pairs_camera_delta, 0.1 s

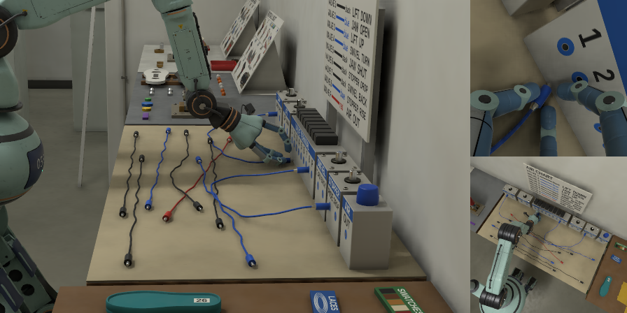R 118 -6 1982, 80 51 30, 44 -17 -88, 22, tips 0 -19 146, 16 10 146, -17 9 146. Base. Camera 1344, 2 -96 -28

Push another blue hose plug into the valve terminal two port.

position x=+0 y=+1 z=+1 rotation rx=+0.0 ry=-0.3 rz=-0.1 grip=+1 thumb thumb_x=+0 thumb_y=+0 thumb_z=+0 index index_x=-1 index_y=+0 index_z=+0 middle middle_x=+0 middle_y=+1 middle_z=+0 | base forward=+0 left=+0 turn_left=+0.0
